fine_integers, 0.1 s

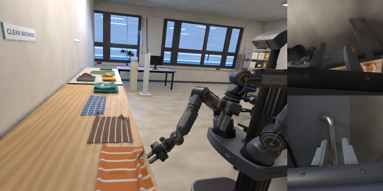R 690 31 700, 77 0 -64, -64 0 -77, 26. L 406 217 1012, 17 0 -99, 34 94 6, 34. Base. Camera 905 781 1318, -22 -94 -28, -98 20 7
68972,3080,69998,-17022,17040,-7968,2616,40590,21653,101181,5135,29265,399,3384,0,0,0

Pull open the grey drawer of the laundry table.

68973,3088,70011,-17009,17029,-7968,16,40598,21659,101178,5136,29270,410,3385,-21,-4,0
